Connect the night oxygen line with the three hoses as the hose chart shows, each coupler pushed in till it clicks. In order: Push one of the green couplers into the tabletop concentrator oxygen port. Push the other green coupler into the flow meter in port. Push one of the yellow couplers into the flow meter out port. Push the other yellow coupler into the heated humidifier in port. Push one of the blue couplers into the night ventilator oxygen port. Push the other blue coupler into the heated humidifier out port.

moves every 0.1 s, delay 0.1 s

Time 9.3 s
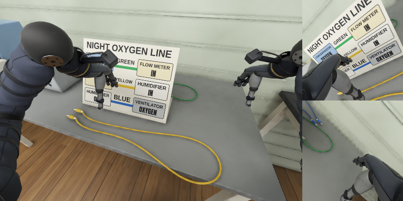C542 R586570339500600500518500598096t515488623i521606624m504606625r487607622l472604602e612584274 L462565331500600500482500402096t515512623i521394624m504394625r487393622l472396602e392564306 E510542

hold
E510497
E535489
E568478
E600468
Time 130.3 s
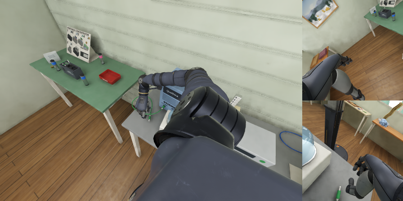C550 R493665360520598493464501407013t518527606i517566607m506543574r490540566l478539559e549583352 L389564235500600500584500446096t515512623i521394624m504394625r487393622l472396602e387562160 E442550

R499505500500518501500
R499505500500518502500
R500505500501518502500
R501505500501518501500
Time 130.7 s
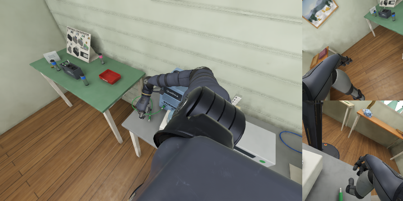C550 R492667359515598487437500422013t518527606i517567607m506544574r490540566l478539559e554581351 L389564235500600500584500446096t515512623i521394624m504394625r487393622l472396602e387562160 E442550

R501505500500518500500
R501505501500518500500
R501505502500518501500
R501505502500519501500
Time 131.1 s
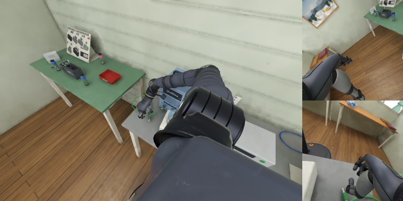C550 R492670359511598484418500443013t518527606i517567607m506544574r490540566l478539559e559578350 L389564235500600500584500446096t515512623i521394624m504394625r487393622l472396602e387562160 E442550

R502505502500519500500
R502505503500518500500t500499500
R502505504500518500500
R502506503500518500500e505491500
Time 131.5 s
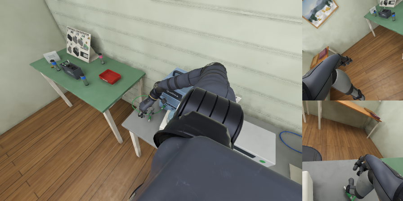C550 R493672360507598482406500465013t518527606i517567607m506544574r490540566l478539559e563575349 L389564235500600500584500446096t515512623i521394624m504394625r487393622l472396602e387562160 E442550

R502506504500518500500
R502505505500518500500
R503505504501518500500
R503505505501518500500
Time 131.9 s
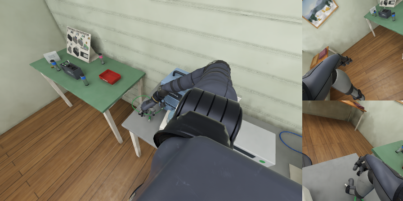C550 R493675362501598480400500495014t518526606i517567607m506544574r490540566l478539559e565572348 L389565235500600500584500446096t515512623i521394624m504394625r487393622l472396602e387562160 E442550

R503505505500516500500
R502504504500513500500
R501502503500508500500
hold
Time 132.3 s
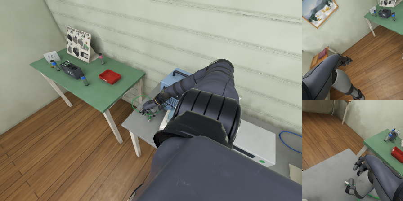C550 R494677364497598481402500519014t518526606i517567607m506544574r490540566l478539559e567571348 L389565235500600500584500446096t515512623i521394624m504394625r487393622l472396602e387562160 E442550

hold
R500501500501500500500
R502504504502500500500
R503509508503500500500
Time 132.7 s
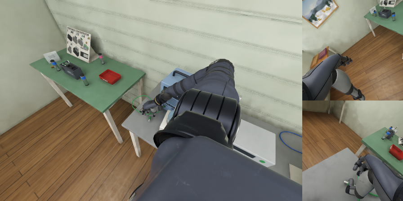C550 R494677365496598482402500522014t518526606i517567607m506544574r490540566l478539559e567571348 L389565235500600500584500446096t515512623i521394624m504394625r487393622l472396602e387562160 E442550

R504513511504500499500
R504516513505499499500
R504519511506499499500
R503520508506500499500
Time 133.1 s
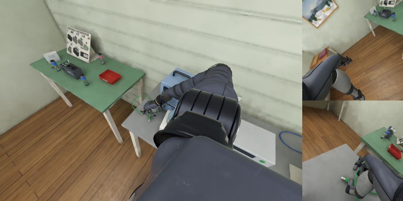C550 R496682369497599487402500521014t518526606i517567607m506544574r490540566l478539559e567576346 L389565235500600500584500446096t515512623i521394624m504394625r487393622l472396602e387562160 E442550

R501521504504500499500
R500521501503500499500
R499518499
R500513499e495512497
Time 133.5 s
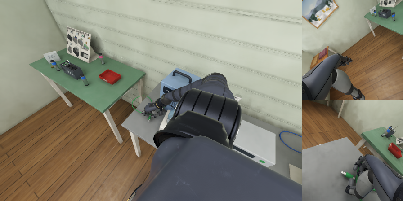C550 R497692372498600493402500521014t518526606i517567607m506544574r490540566l478539559e565585343 L389565235500600500584500446096t515512623i521394624m504394625r487393622l472396602e387562160 E442550

R500507500
hold
hold
hold
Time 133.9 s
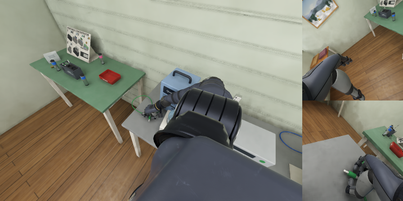C550 R497695372499600494402500521014t518526606i517567607m506544574r490540566l478539559e564588342 L389565235500600500584500446096t515512623i521394624m504394625r487393622l472396602e387562160 E442550

hold
R500501500
R500502500
R499502499
R499502499
R500502500
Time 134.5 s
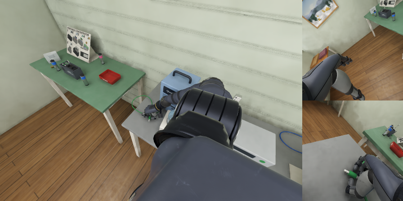C550 R497696372499600494402500521014t518526606i517567607m506544574r490540566l478539559e563588342 L389565235500600500584500446096t515512623i521394624m504394625r487393622l472396602e387562160 E442550

R500502501499500500500
R500502500
R500500500500500500500t499500500
hold
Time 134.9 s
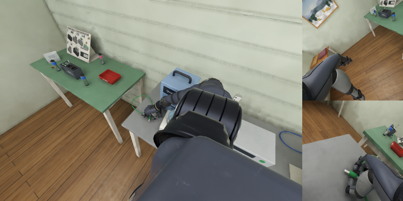C550 R496697372499600493402500521014t518526606i518567607m506544574r490540566l478539559e563589342 L389565235500600500584500446096t515512623i521394624m504394625r487393622l472396602e387562160 E442550

hold
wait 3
Rt500503500i500497500
Rt500505500i500496500
R500501500i500496500
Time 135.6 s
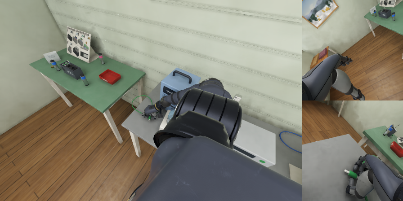C550 R496696372499600493402500521013t517527606i518567607m506544574r490540566l478539559e563589342 L389565235500600500584500446096t515512623i521394624m504394625r487393622l472396602e387562160 E442550

Ri501496500
Ri500496500
Rt500502500i500496500
Rt500503501i500496501
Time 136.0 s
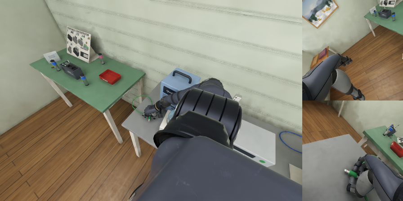C550 R496697372499600493402500521006t517531606i518562607m506544574r490540566l478539559e563589342 L389565235500600500584500446096t515512623i521394624m504394625r487393622l472396602e387562160 E442550

R500502500i500496501
Rt501500500i500499500
R501502499t501503498i501496498m500500498r500500498l501500499
R501501500t501506497i501494497m500500497r500500497l501500497
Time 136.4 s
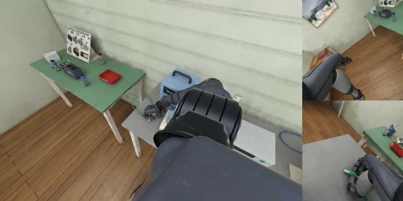C550 R496696372498600494402500521004t517532607i518559608m506544574r490540566l478539559e563589342 L389565235500600500584500446096t515512623i521394624m504394625r487393622l472396602e387562160 E442550

R501501500m500500497
Rm500500497r500500497l501500497
Rm500500497r500500497
Rm500500497l501501498
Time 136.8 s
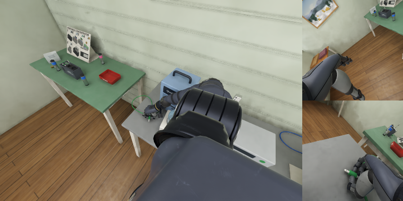C550 R496696372499600493402500521003t517533606i518558607m507544570r490540563l479539556e563589341 L389565235500600500584500446096t515512623i521394624m504394625r487393622l472396602e387562160 E442550

Rm500500497r500501497l500500498
hold
Rm500500497r500501497l500500498
hold
